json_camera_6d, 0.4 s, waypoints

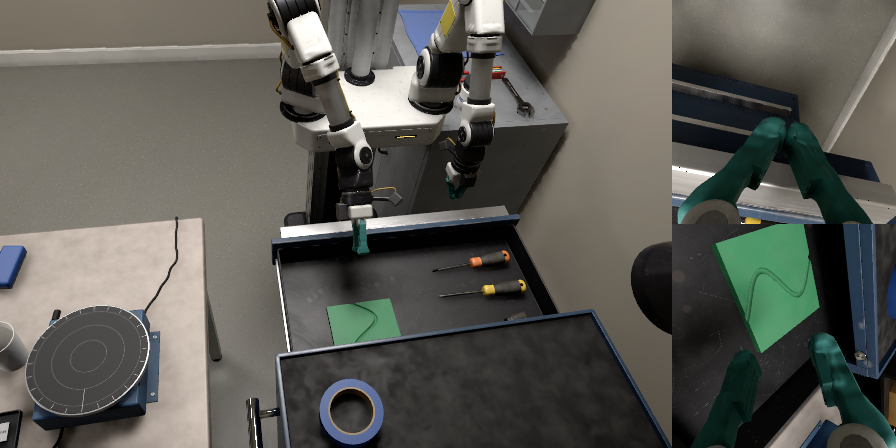R 53 49 1057, 8 99 11, 19 9 -98, 33. L 310 -80 1272, -7 67 74, 98 -10 18, 0. Camera 1050, 8 -62 -78
{"right": {"position": [0.053, 0.049, 1.057], "rotation": [0.979, -0.096, 0.180, 0.189, 0.091, -0.978], "gripper": 0.033}, "left": {"position": [0.310, -0.080, 1.272], "rotation": [-0.197, -0.733, 0.652, 0.978, -0.100, 0.182], "gripper": 0.000}}

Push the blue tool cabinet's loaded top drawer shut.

{"right": {"position": [0.053, 0.032, 1.047], "rotation": [0.979, -0.097, 0.180, 0.186, 0.062, -0.981], "gripper": 0.033}, "left": {"position": [0.310, -0.080, 1.272], "rotation": [-0.190, -0.736, 0.650, 0.979, -0.093, 0.180], "gripper": 0.000}}
